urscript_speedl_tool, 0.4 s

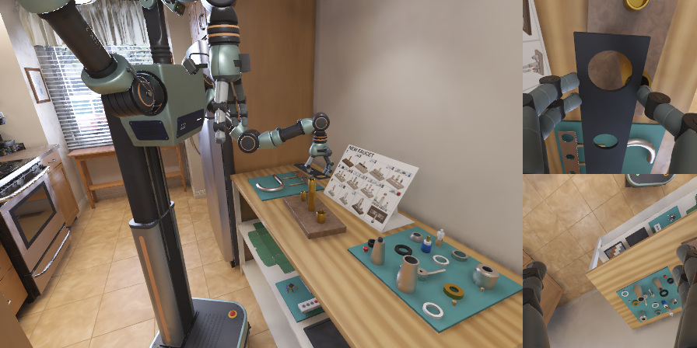R -66 95 510, 0 100 0, 16 0 99, 126, tips 0 -75 146, 12 74 147, -12 74 147. L 237 426 1052, 0 100 0, -95 0 -30, 54, tips 0 35 145, 12 -36 146, -12 -37 146. Base. Camera 1498, -2 37 93, 100 5 0

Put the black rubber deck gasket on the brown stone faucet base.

speedl(in_tool([0.000, 0.000, 0.000, 0.00, 0.00, 0.00]), a=5) # right
rq_move(0) # right
set_thumb([0.000, 0.000, 0.000]) # right
set_index([0.000, 0.000, 0.000]) # right
set_middle([0.000, 0.000, 0.000]) # right
speedl(in_tool([0.120, 0.058, 0.001, 0.01, -0.11, 0.10]), a=5) # left
rq_move(176) # left
set_thumb([0.000, 0.000, 0.000]) # left
set_index([0.000, 0.000, 0.000]) # left
set_middle([0.000, 0.000, 0.000]) # left
set_base([0.000, 0.000, 0.000])
